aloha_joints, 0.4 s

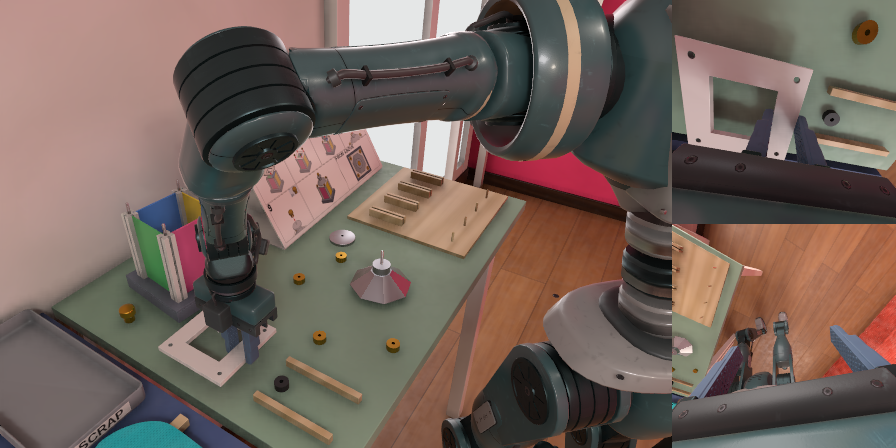R joints 92 52 -62 120 -73 115 -109, 357 -214 383, 0 0 -100, 0 -100 0, 110. L joints 71 120 -124 110 -100 39 -50, 93 553 35, 0 0 -100, -66 -75 0, 27. Torso joints 454. Base. Camera -458 493 614, 82 -12 -55, -15 -99 0
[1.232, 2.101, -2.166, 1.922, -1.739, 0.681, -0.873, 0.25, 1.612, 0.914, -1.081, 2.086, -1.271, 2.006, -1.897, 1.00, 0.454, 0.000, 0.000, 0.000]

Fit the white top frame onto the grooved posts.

[1.177, 2.214, -2.001, 2.029, -1.692, 0.799, -0.908, 0.09, 1.612, 0.915, -1.081, 2.086, -1.271, 2.006, -1.897, 1.00, 0.455, 0.000, 0.000, 0.000]
